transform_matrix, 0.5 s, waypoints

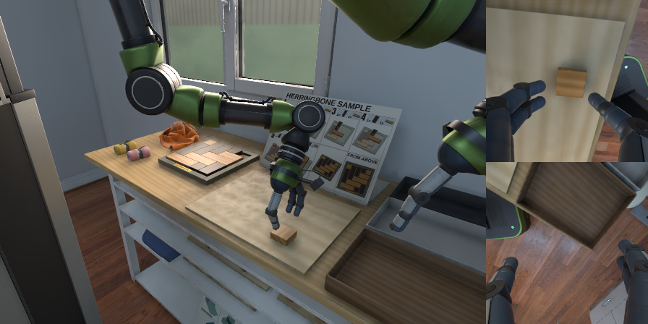R 659 -69 1012, 0 0 -100, 100 0 0, 126, tips 0 -75 146, 12 74 147, -12 74 147. L 446 170 850, 2 3 -100, -61 -79 -3, 55, tips 0 37 145, 12 -36 146, -12 -35 146. Base. Camera 384 -430 1269, -6 91 -42, 100 6 -1
right matrix: 0.000 1.000 -0.003 0.659 1.000 0.000 -0.001 -0.069 -0.001 -0.003 -1.000 1.012; gripper: 0.126; thumb: 0.000 -0.075 0.146; index: 0.012 0.074 0.147; middle: -0.012 0.074 0.147
left matrix: 0.795 -0.607 0.017 0.446 -0.607 -0.794 0.026 0.170 -0.002 -0.031 -1.000 0.850; gripper: 0.055; thumb: 0.000 0.037 0.145; index: 0.012 -0.036 0.146; middle: -0.012 -0.035 0.146
base: 0.000 0.000 0.000

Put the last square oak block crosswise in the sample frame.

right matrix: 0.000 1.000 -0.003 0.659 1.000 0.000 -0.002 -0.069 -0.002 -0.003 -1.000 1.012
left matrix: 0.794 -0.608 0.019 0.445 -0.608 -0.794 0.021 0.164 0.002 -0.028 -1.000 0.811; gripper: 0.056; thumb: 0.000 0.036 0.145; middle: -0.012 -0.036 0.146
